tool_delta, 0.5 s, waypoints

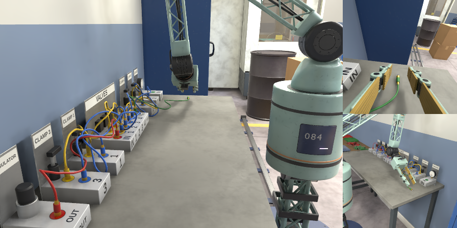R 89 334 1466, 13 50 86, 99 0 -15, 53. Camera 1249, 0 31 95, 100 1 0

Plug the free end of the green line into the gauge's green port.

R475502509506500496473
